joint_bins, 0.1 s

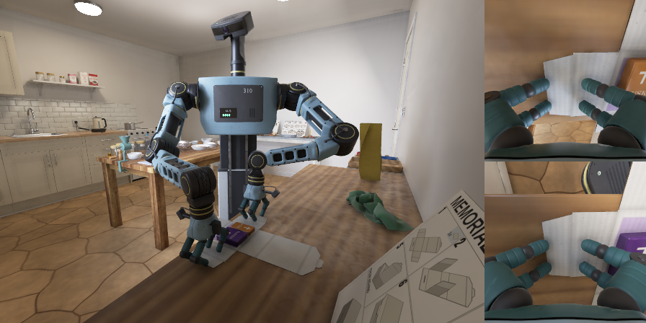R joints 37 12 -46 69 -142 92 70, 489 -93 -1, -8 5 -100, -83 55 9, 39, tips 19 -28 112, 19 27 112, -19 27 112, -19 -28 112. L joints 51 33 -102 120 -140 77 62, 271 51 -2, 8 -6 -100, 82 -56 10, 38, tips 19 27 112, 19 -27 111, -19 -27 112, -19 27 112. Torso joints 759. Base. Camera 1010 -15 377, -98 3 -21, 3 100 0

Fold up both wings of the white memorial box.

127 129 127 132 125 127 130 89 128 128 128 128 128 128 128 128 128 128 128 128 129 126 130 125 134 129 125 89 128 128 128 128 128 128 128 128 128 128 128 128 128 128 128 128
